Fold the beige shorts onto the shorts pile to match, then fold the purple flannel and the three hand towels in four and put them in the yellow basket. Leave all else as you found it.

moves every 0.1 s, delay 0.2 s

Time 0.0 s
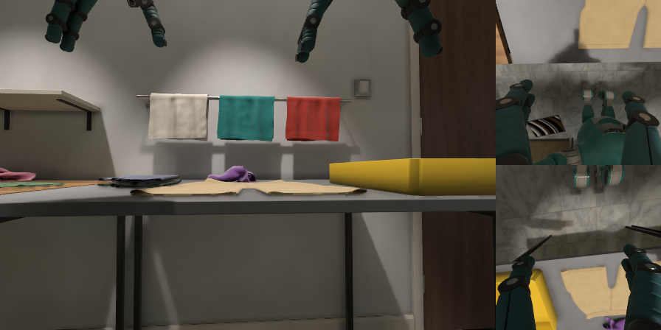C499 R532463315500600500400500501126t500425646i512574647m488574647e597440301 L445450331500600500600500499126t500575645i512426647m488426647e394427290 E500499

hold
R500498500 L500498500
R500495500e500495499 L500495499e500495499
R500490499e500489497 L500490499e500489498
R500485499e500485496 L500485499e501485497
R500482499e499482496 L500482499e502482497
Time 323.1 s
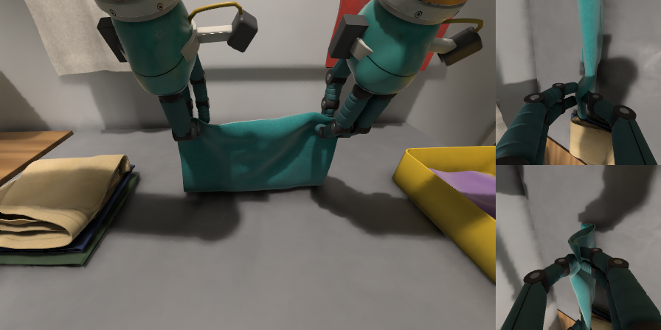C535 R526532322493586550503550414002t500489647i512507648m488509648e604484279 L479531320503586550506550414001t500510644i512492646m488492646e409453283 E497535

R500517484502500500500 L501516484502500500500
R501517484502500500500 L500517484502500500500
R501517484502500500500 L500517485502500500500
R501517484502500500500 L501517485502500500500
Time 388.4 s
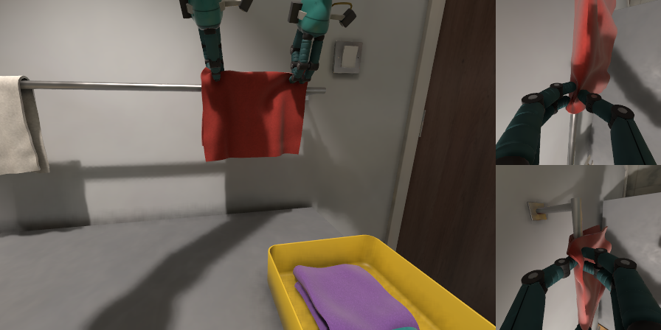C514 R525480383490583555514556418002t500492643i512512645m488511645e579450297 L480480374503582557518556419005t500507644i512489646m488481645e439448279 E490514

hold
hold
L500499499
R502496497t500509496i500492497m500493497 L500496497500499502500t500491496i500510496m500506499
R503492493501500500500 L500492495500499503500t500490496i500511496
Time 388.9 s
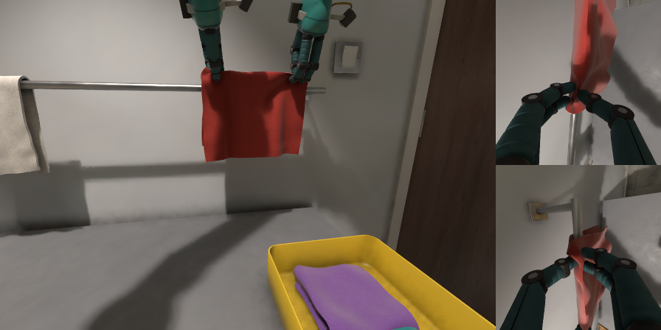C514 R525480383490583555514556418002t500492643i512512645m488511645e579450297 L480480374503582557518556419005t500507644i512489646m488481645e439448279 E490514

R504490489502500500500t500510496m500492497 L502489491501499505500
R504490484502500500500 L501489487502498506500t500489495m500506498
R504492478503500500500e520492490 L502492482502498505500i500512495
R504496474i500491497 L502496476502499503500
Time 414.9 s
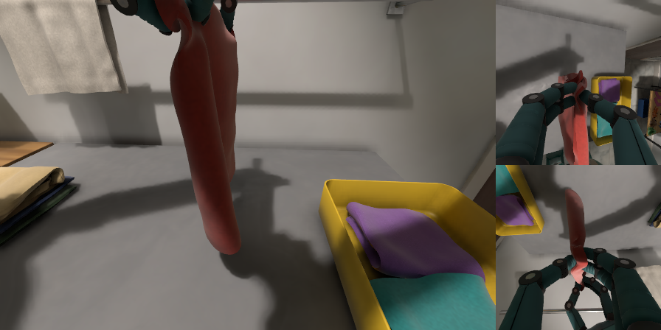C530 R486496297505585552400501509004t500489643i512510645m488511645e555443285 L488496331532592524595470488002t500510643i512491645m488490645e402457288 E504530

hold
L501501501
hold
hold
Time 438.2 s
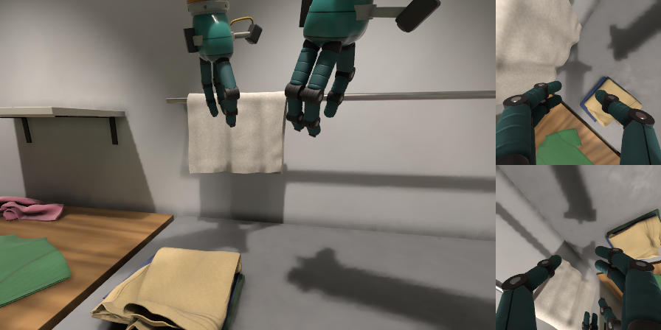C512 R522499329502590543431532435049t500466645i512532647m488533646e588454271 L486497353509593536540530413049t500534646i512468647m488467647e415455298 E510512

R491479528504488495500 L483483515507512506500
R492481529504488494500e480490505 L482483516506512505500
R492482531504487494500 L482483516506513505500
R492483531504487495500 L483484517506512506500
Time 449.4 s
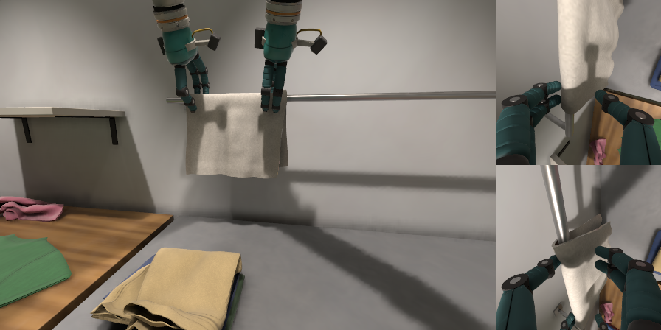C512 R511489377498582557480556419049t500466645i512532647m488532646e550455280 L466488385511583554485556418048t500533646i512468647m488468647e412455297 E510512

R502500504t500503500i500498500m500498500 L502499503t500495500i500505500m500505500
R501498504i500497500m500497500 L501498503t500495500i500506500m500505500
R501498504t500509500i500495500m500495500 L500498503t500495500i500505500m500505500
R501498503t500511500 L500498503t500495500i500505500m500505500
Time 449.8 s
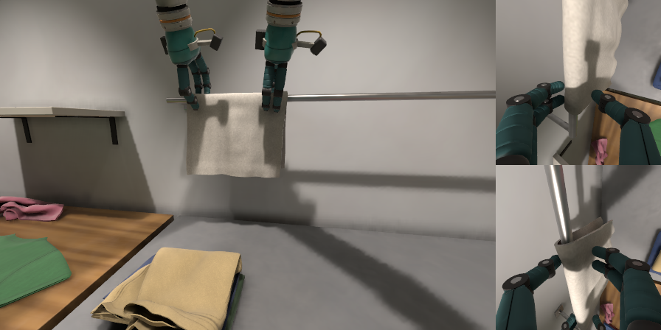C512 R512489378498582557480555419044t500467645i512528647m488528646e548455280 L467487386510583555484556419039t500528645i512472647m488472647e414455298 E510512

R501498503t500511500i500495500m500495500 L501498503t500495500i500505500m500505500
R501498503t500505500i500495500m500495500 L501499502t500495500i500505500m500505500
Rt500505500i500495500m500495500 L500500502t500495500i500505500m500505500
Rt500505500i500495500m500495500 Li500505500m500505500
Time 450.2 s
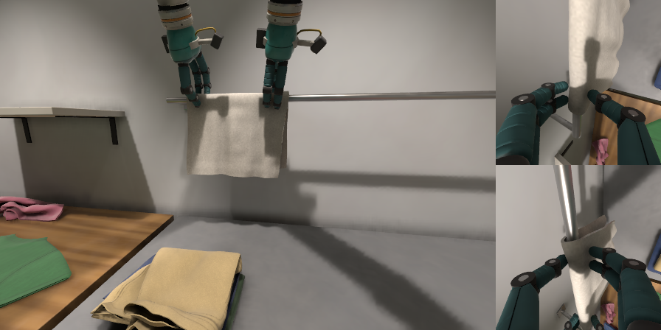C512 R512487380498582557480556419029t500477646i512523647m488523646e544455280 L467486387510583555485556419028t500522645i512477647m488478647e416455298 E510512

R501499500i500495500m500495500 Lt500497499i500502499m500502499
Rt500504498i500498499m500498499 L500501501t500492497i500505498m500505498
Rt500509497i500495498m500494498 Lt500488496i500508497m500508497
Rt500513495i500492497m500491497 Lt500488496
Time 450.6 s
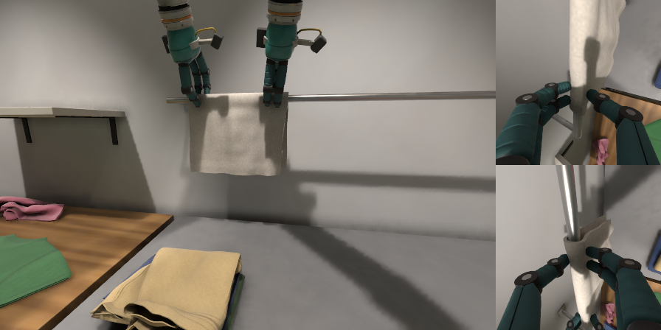C512 R512487380498582557480556419022t500480647i512518647m488519647e543455280 L467486388510583555484556419021t500521646i512482647m488482647e416455298 E510512

R500500500 L500500501
Ri500492498
hold
hold
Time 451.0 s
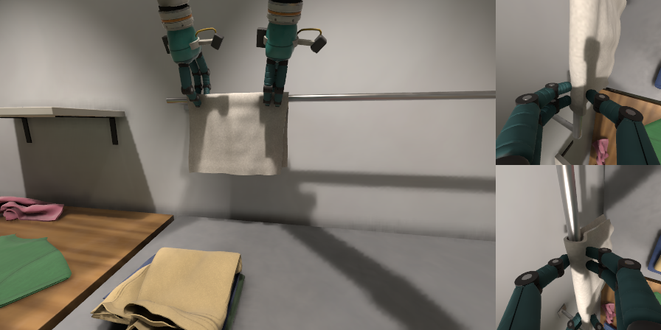C512 R512487380498582557480556419019t500481646i512517646m488518646e543455280 L467486388510583555485556419019t500520646i512483646m488483646e416455298 E510512

hold
R500499499 L500499500
R500498499 L500498499
R500498498 L500497499
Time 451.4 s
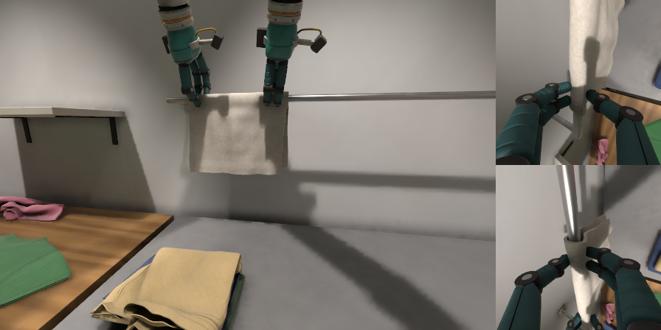C512 R512487380498582557480556419019t500481646i512517646m488518646e543455280 L467486388510583555484556419019t500520646i512483646m488483646e416455298 E510512

R500497497 L500497498
R500496497 L500496498
R500497497499500500500 L500498499
R501499498 L500499499t500494498i500503499m500504499
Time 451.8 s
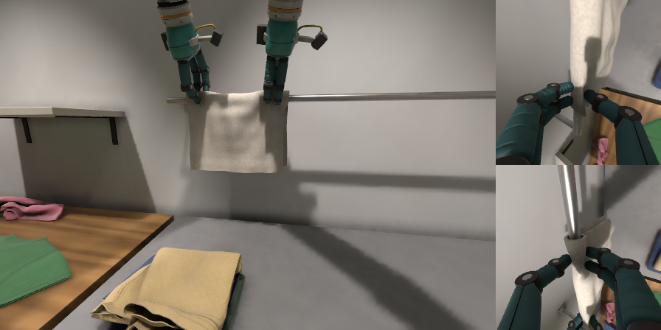C512 R512485379498582557480556419016t500483645i512516646m488516646e544454280 L467485387510583555485556419011t500515644i512486645m488486645e416454298 E510512

R501499498t500507498 L500497498i500504499
R501496496i500497499m500497500 L500494497
R500494495i500497499 L499493495
R500493496t500504499i500496499m500496499 L499493495t500496499i500504499
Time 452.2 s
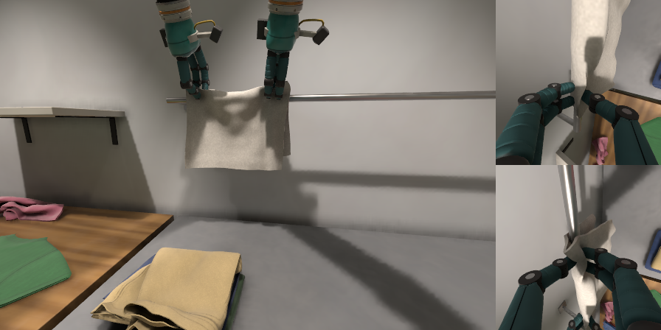C512 R512484378498582557480555419005t500489643i512511645m488512645e546453280 L467484386510583555485556419007t500511643i512487645m488488645e415454298 E510512

R501495497 L499495497t500496499m500503499
R500498498t500505499
Ri500496499m500496499 L500500499i500504499
Rt500505498 Lt500496499
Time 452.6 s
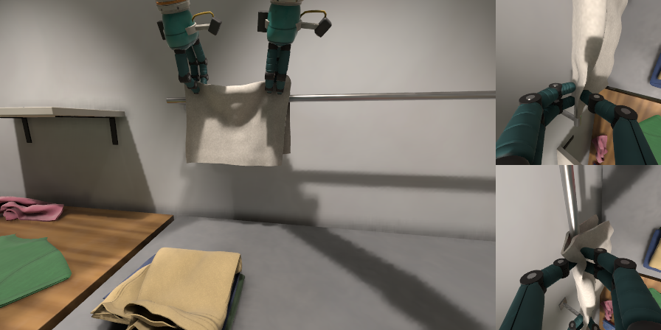C512 R512482376498582557480555419003t500491643i512511645m488511645e549452279 L467481384510583555485556419004t500510643i512488645m488489645e414452297 E510512

Rt500505498i500495499
Rm500495499 Lm500504500
Lt500495498m500504499
Rt500506498 Li500505499m500505499
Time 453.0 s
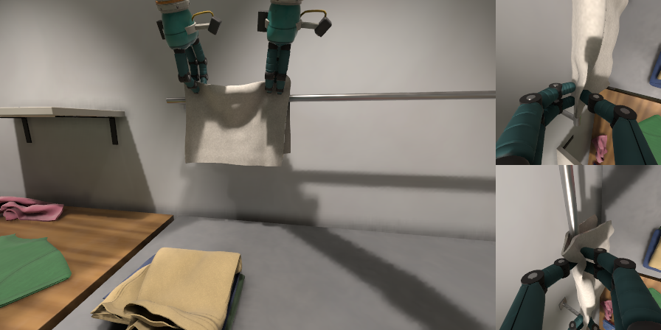C512 R512482376498582557480555419003t500491644i512511645m488511645e549451279 L467481384510583555485556419004t500510643i512488645m488489645e414452297 E510512

Ri500495498
Ri500494498
Rm500495498 Li500506498
Rt500507497 Lt500494498
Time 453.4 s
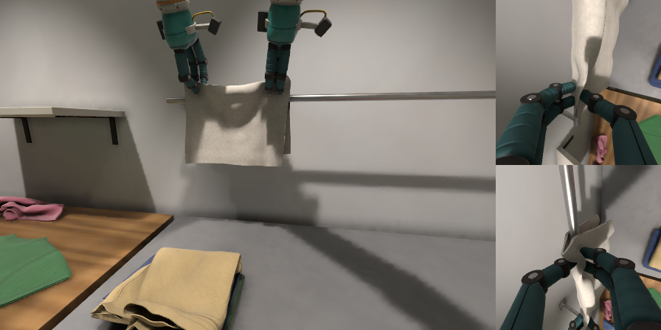C512 R512482376498582557480555419002t500491644i512510646m488510646e549451279 L467481384510583555485556419004t500510644i512488646m488490645e414452297 E510512

hold
hold
Lm500505498
hold
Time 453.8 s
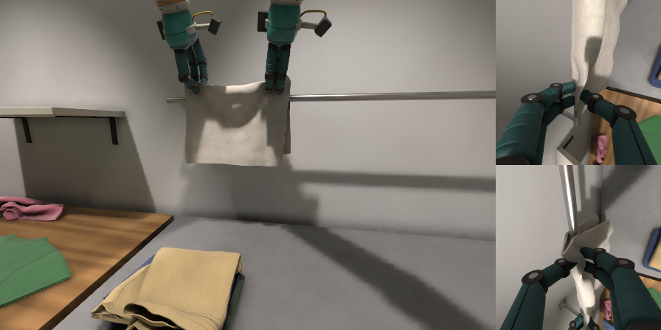C512 R512482376498582557480555419002t500491644i512510646m488510646e549452279 L467481384510583555485556419004t500510644i512489646m488489645e414452297 E510512

hold
hold
hold
hold
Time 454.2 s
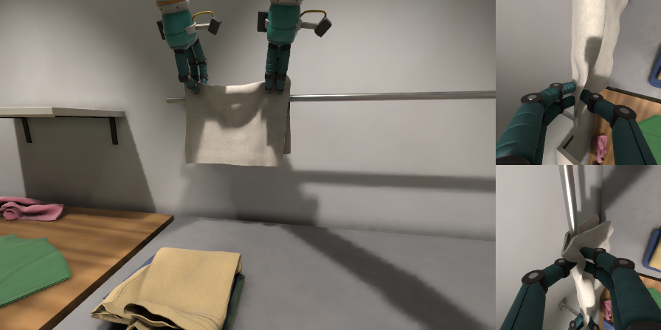C512 R512482376498582557480555419002t500491644i512510646m488510646e549452279 L467481384510583555485556419004t500510644i512489646m488489645e414452297 E510512

hold
hold
hold
hold
hold
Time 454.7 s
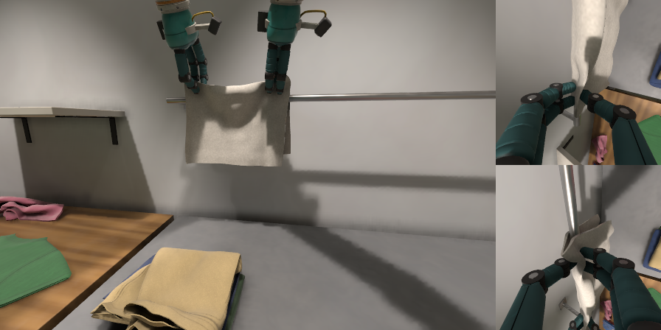C512 R512482376498582557480555419002t500491644i512510646m488510646e549452279 L467481384510583555485556419004t500510644i512489646m488489645e414452297 E510512

hold
R500495498501500500500t500508496i500493497m500493497 L499496499t500492497i500507498m500507498
R500490495502500499500t500510495i500491497m500492497 L498493496501501500500t500490496i500509497m500508497
R500487490502500499500t500511495 L496490492502501500500
R499487485502501499500m500492497 L495489488503500499500t500489495i500510496m500509497
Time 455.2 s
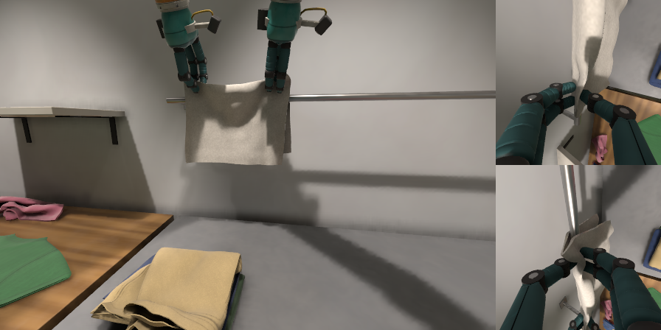C512 R512480375498582557480556420002t500491644i512510646m488510645e549451279 L466480384510583555484556419003t500509644i512489646m488490646e414452297 E510512

R499491480502501498500 L495492482
R497496476502500498500i500491496m500492497 L496496476502500500500
R497499472502500499500e525491494 L496499472502500500500
R497500471502501499500 L497500471502500499500
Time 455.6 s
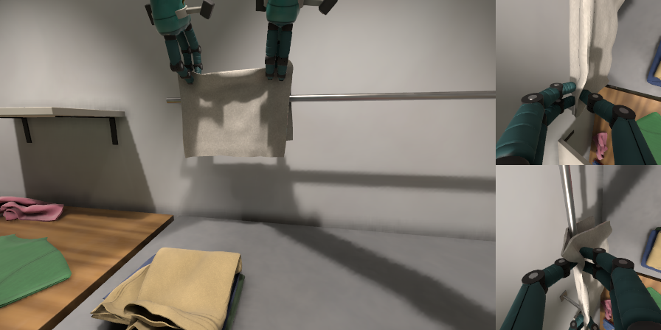C512 R512476369500580560481559422001t500491644i512510646m488509645e557448278 L465476379511581558484559421003t500509644i512489646m488490646e407450294 E510512

R497503471500500499500 L498503471500500500500
R498508473497500499500 L499508473497500500500
R500512475496500500500 L500513475496500500500
R501516476496500500500 L501517475496500501500
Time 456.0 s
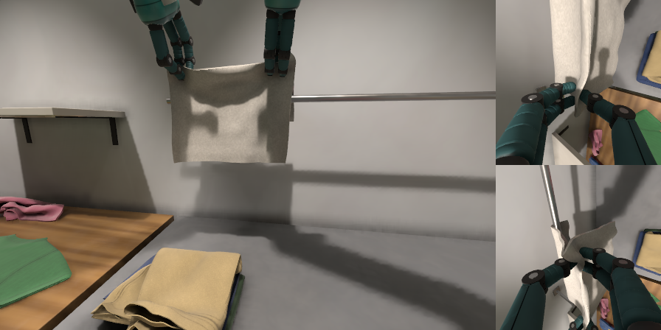C512 R511477355502579562482561423001t500491644i512510646m488509645e567445275 L464477364511579560485561422003t500509644i512489646m488490646e398449289 E510512

R503519478496500500500 L503519478496500501500
R506518481496500500500 L505518481497500500500
R510517484496500500500 L509517484496500501500
R514516486496500499500 L513516486496500501500e508499505
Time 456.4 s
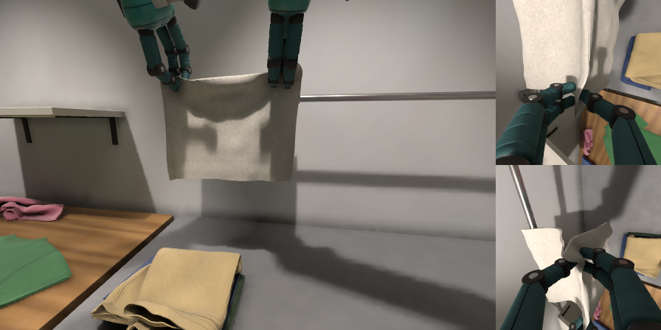C512 R511484345502582558482557420001t500491644i512510646m488509645e573446274 L464484354511582556484557419003t500509644i512489646m488490646e394451287 E510512

R518515487496500499500 L518516487496500501500
R521515487495501500500e520503493 L522515487496500500500
R523514487495501500500 L524514488496500500500
R524514488496500499500 L524514489496500501500
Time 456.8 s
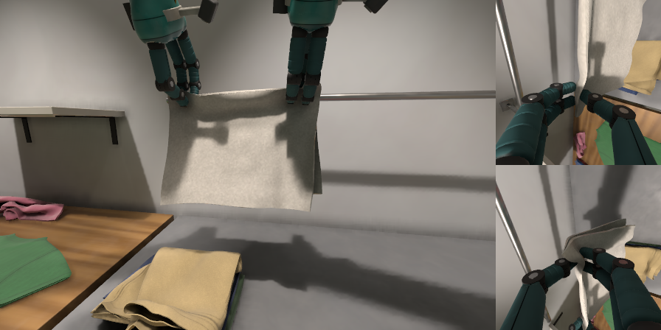C512 R518491339503585553482552417001t500492644i512510646m488509645e581449273 L471491347510585551484552416003t500509644i512489646m488490646e396451289 E510512

R525513491496500499500 L525513491497500501500
R525511493 L526511493497500500500
R526509494498500499500 L526509494
R526508496498500499500 L526508495499501499500
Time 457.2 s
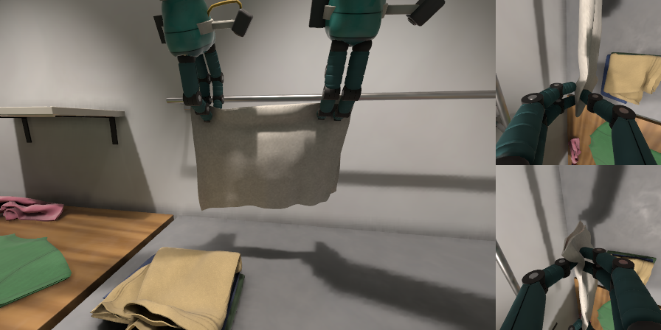C512 R529497334504588548482548414001t500492644i512510646m488510645e590451269 L482497343509588547483547414003t500510644i512489646m488490646e404453294 E510512

R527507497498500499500 L527506497499501499500
R528507497 L528506498
R529507498499501499500 L529506499499500499500
R529507500498501499500 L528507499
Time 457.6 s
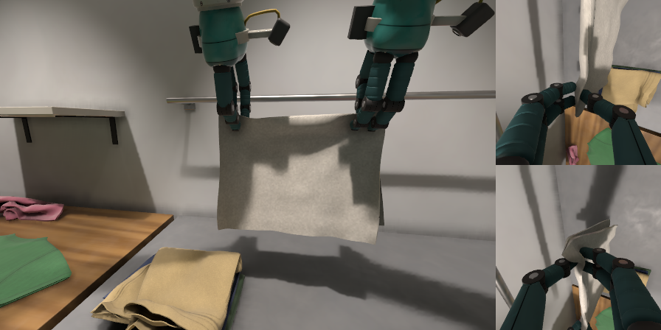C512 R541500332505589546483546413001t500492644i512510646m488510645e599453264 L494501341510589544483546413003t500510644i512489646m488491646e414454298 E510512

R527507501e515501487 L527508500499500499500
R527508501 L526508501499500499500
R526510501499500499500 L525509501499501499500
R524511502 L525511501499501499500
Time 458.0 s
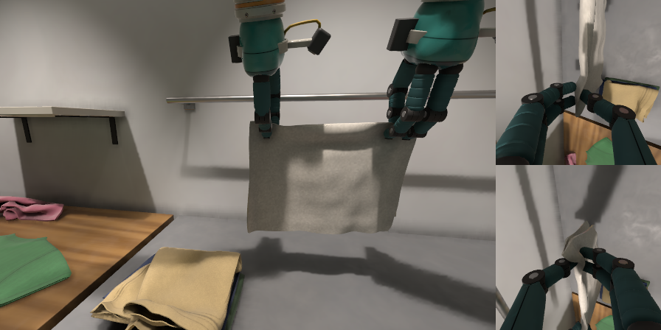C512 R552503332506590544482544412001t500492644i512510646m488510645e606454258 L505504341511590543484544412003t500510644i512489646m488491646e425456301 E510512

R524513502498500499500 L523514502
R524514503 L523515504499500500500
R523516505499500500500 L523516505499500500500
R523517505499501500500 L523517505499500499500
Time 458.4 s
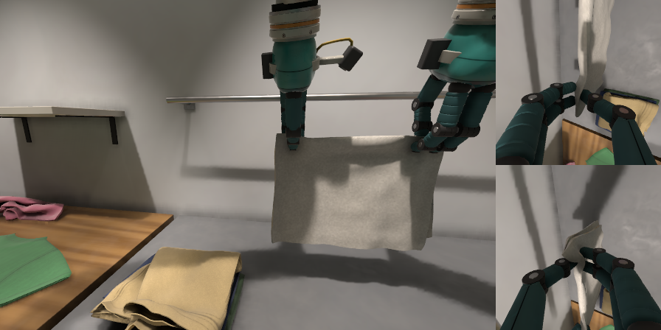C512 R563508332507590542483543411001t500492644i512510646m488510645e611457254 L516509341512590542483543411003t500510644i512489646m488491646e436459302 E510512

R520516505 L520516505499500499500
R517514505499500499500 L516514505
R512510504 L511510504
R508507503 L508507503
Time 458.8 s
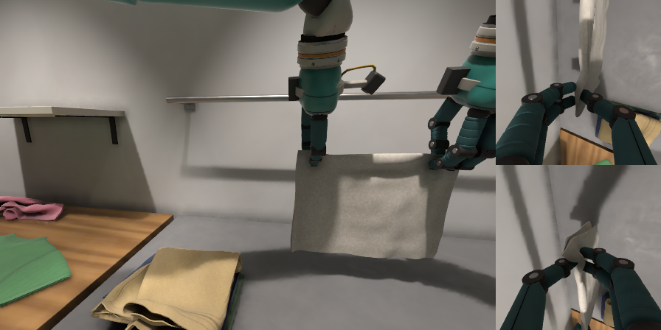C512 R573515334507591541482542411001t500492644i512510646m488510646e614461251 L526516344512591540484541410003t500510644i512489646m488491646e446463302 E510512

R504504501 L504503502499500499500
hold
L500500500500500500500
hold
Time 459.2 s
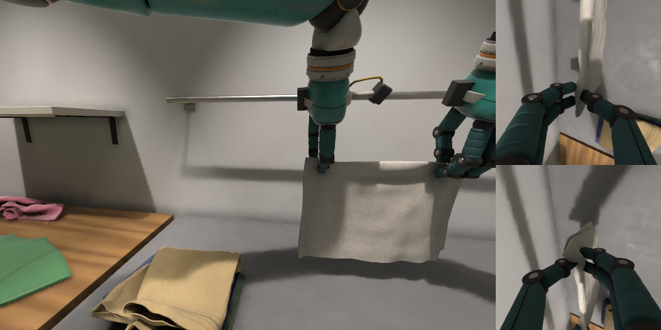C512 R577519336508591540483541410001t500492644i512510646m488510646e615462251 L530519345513591539484541410003t500510644i512489646m488491646e450465302 E510512

hold
hold
hold
E499500
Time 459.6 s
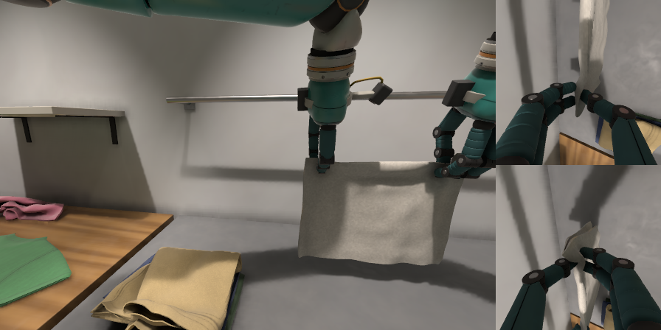C512 R577519336508591540483541410001t500492644i512510646m488510646e615462251 L530519345513591539484541410003t500510644i512489646m488491646e450465302 E510512

E487509
E462528
E434550
E417563
